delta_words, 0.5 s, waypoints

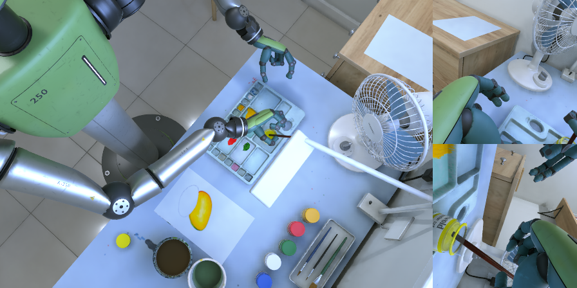R 198 950 265, 82 37 -44, 49 -7 87, 19, tips 17 23 107, 17 70 107, 7 43 74, -10 40 66, -21 40 59. L 186 934 452, 14 62 -77, -98 0 -18, 62, tips 15 -8 124, 23 -85 125, 6 -86 125, -10 -40 66, -21 -38 59. Camera 1066, -1 97 24, 100 1 0

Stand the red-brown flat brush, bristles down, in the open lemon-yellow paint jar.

R left 35 up 15 away 14 open 1t500500499i500500500m500500500r500500500l500499501 L close 1t500500500i500500500m500499500r500500500l500500500
